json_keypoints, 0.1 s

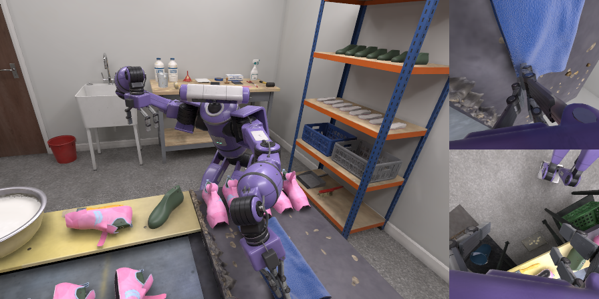R 412 -263 214, 0 0 -100, 0 100 0, 128. L 776 553 41, 2 48 -88, -71 63 32, 0. Camera 1223 578 663, -81 -38 -45, -45 89 5
{"right": {"points": [412.1, -263.3, 334.3, 412.2, -337.0, 214.1, 412.4, -189.1, 214.4]}, "left": {"points": [772.7, 495.4, 146.5, 768.5, 559.1, 44.4, 782.7, 546.5, 37.9]}}

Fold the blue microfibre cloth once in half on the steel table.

{"right": {"points": [412.0, -263.4, 334.4, 412.0, -337.1, 214.2, 412.3, -189.1, 214.6]}, "left": {"points": [774.5, 494.5, 139.4, 760.0, 567.8, 42.2, 795.5, 536.2, 26.1]}}
